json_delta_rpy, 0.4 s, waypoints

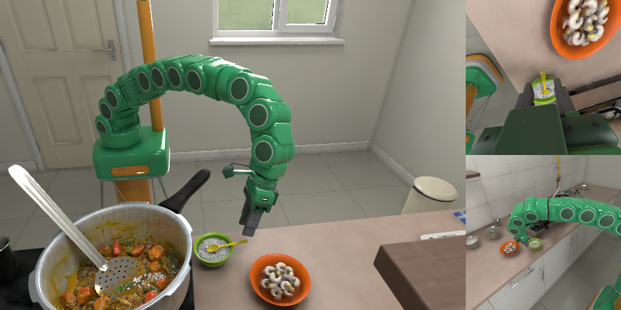R 717 419 101, 15 -28 -95, 99 -1 16, 38. Camera 1270 277 652, -84 15 -51, 16 99 2

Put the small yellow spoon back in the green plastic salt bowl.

{"arm": {"position": {"x": -26.9, "y": 7.9, "z": 24.6}, "rotation": {"roll": 5.8, "pitch": -10.2, "yaw": 3.3}, "grip": 0.63}}
